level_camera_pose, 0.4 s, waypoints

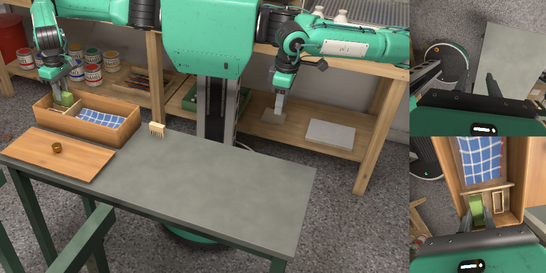R -475 752 1141, 0 100 0, -37 0 -93, 25. L 229 647 939, 0 100 -1, -37 -1 -93, 41. Base. Camera 831, 1 63 78, 100 -2 0
R381688535500600500463500407025 L557662485500600499463499407041 B500500500

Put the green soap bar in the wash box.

R381691535500600500462500408015 L557662485500600500463500407041
